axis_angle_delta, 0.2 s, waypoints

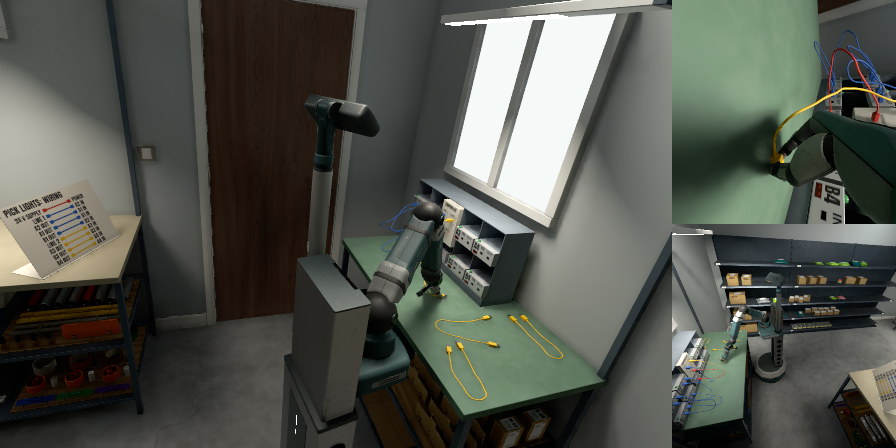R 610 291 15, 57 -25 -78, 32 94 -6, 0, tips 16 36 124, 16 57 126, 6 44 67. Base. Camera -460 -672 918, 43 80 -41, 90 -43 10

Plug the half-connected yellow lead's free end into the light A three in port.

position: -0.1 -0.1 -0.2; rotation: -0.42 -0.65 0.64 12.6; gripper: 0.0; thumb: 0.0 0.6 -0.2; index: 0.1 -0.6 -0.2; middle: 0.0 0.0 0.0
base: 0.0 0.0 0.0
